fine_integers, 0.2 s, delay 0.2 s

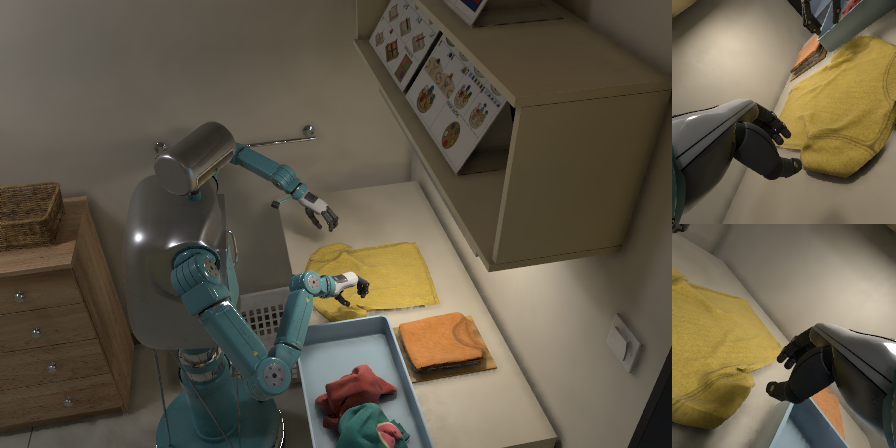R 492 -110 109, 31 12 -94, 87 37 34, 34, tips 15 23 124, 21 71 125, 4 71 125. L 463 255 109, 29 -4 -96, -72 65 -25, 35, tips 15 -22 124, 21 -72 125, 4 -72 125. Base. Camera 255 -1419 1378, 12 79 -60, 99 -17 -3
49182,-11033,10946,16105,24305,4172,3369,1502,2265,12395,2131,7146,12538,375,7123,12483,46268,25481,10899,-12019,26198,-2361,3519,1462,-2179,12422,2150,-7216,12522,363,-7180,12526,0,0,0

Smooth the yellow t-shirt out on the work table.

55795,-10429,12339,13369,26327,4611,3769,1500,2028,12394,2132,7388,12539,375,7287,12482,46468,21217,12163,-9845,28364,-2540,4151,1554,-1834,12421,2151,-7488,12523,363,-7480,12526,-3,0,0
